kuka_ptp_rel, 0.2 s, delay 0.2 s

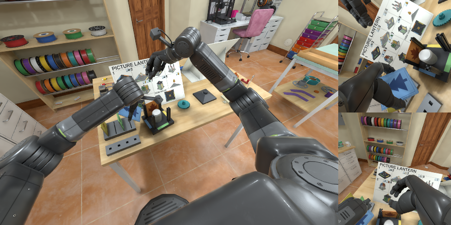R joints 62 38 -38 100 60 -78 56, 558 -144 1161, 5 51 -86, 100 -4 4, 12, tips 15 33 124, 23 61 125, 6 61 125, -10 40 65, -21 39 59. L joints 68 8 -70 94 28 -101 47, 501 -18 1031, 7 31 -95, -96 28 2, 76, tips 14 0 125, 24 -96 126, 5 -87 126, -10 -43 56, -22 -41 51. Torso joints 376. Base. Head -23 48. Camera 67 -32 1466, 61 -25 -75, -38 -92 0

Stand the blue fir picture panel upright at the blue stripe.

R: PTP_REL {A1 6.02, A2 -6.56, A3 -3.23, A4 -5.68, A5 1.45, A6 -4.48, A7 -4.05}
R: GRIP(13.6)
L: PTP_REL {A1 2.44, A2 -0.10, A3 -2.99, A4 0.14, A5 1.18, A6 0.93, A7 -6.91}
L: GRIP(62.0)
